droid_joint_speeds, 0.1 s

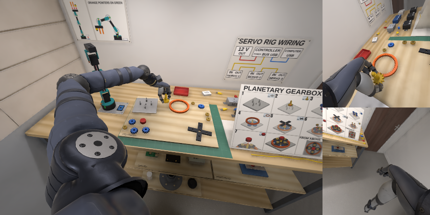R joints 38 123 -29 123 108 -51 18, 388 -434 268, 0 0 -100, 100 0 0, 96, tips 15 -12 123, 21 106 124, 4 106 125, -13 107 122, -28 104 102. L joints 58 87 -67 82 108 -45 -7, 514 546 83, 2 -24 -97, -100 -5 0, 18, tips 15 -23 124, 16 -68 125, 6 -45 63, -10 -42 56, -22 -42 51. Torso joints 585. Base. Head 52 40. Camera 103 67 547, 47 60 -64, 79 -62 0

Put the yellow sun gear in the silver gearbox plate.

[-0.01, -0.01, 0.01, -0.01, -0.01, 0.00, 0.00, 0.00, 0.000, 0.000, 0.000, 0.000, 0.000, 0.000, 0.000, 0.000, 0.000, 0.000, 0.000, 0.000, 0.000, 0.000, 0.000, -0.17, 0.35, -0.11, -0.34, 0.82, -0.04, -0.81, 0.97, 0.000, 0.000, 0.000, 0.000, 0.000, 0.000, 0.000, 0.000, 0.000, 0.000, 0.000, 0.000, 0.000, 0.000, 0.000, 0.000, 0.000, 0.000, 0.00, 0.00, 0.00]
